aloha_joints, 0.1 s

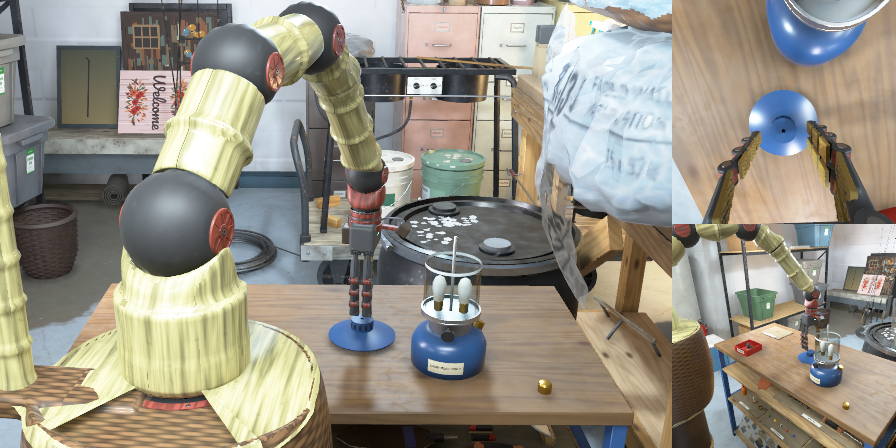R joints 16 46 30 65 0 39 -99, 692 -185 93, 0 0 -100, -99 12 0, 70. Torso joints 415. Camera -780 -264 810, 93 9 -35, 10 -100 1
[0.273, 0.796, 0.526, 1.131, -0.003, 0.686, -1.724, 0.53, 0.415]

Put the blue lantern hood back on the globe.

[0.273, 0.810, 0.525, 1.121, -0.002, 0.682, -1.724, 0.53, 0.415]
